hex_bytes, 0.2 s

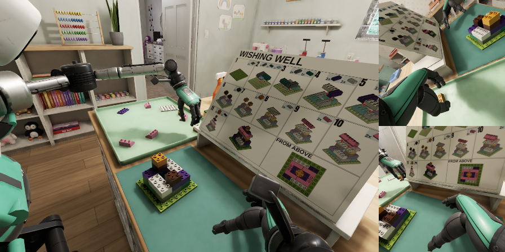R 109 329 233, -49 72 50, 72 0 70, 96, tips 15 -12 123, 21 106 124, 4 106 125, -13 107 122, -28 104 102. L 7 320 636, 4 100 4, -75 0 66, 41, tips 15 -19 124, 24 -74 126, 7 -75 125, -10 -41 66, -21 -39 59. Camera 393, 2 48 88, 100 -4 0

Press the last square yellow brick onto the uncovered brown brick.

8007FF80080080080000080080080080080080080080080080080080080080080067B7AE8D08037F37ED945800800800800800800800800800800800800800800800
